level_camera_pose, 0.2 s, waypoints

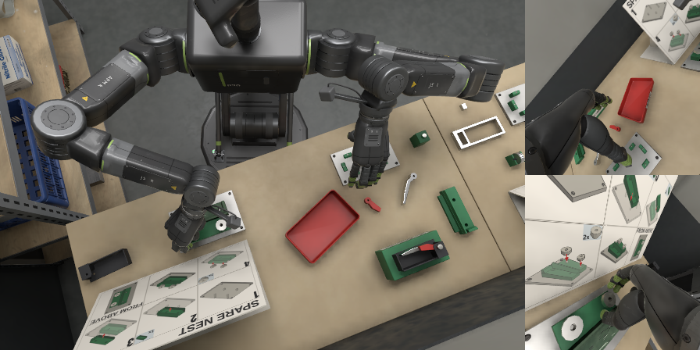R -181 951 65, 1 100 0, -61 1 -79, 42, tips 15 18 124, 24 75 125, 7 75 126, -10 40 66, -22 39 60. L 213 806 230, 0 100 0, -1 0 100, 96, tips 15 12 123, 21 -106 124, 4 -106 125, -13 -107 122, -28 -104 102. Base. Camera 1009, 0 97 23, 100 0 0
R455738266501600500439501421042t500500500i500500500m500500500r500500500l500500500 L553701308500600500499500600096t500500500i500500500m500500500r500500500l500500500 B500500500

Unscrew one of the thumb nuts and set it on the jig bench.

R455738266500600500409500458042 L553701308500600500500500600096
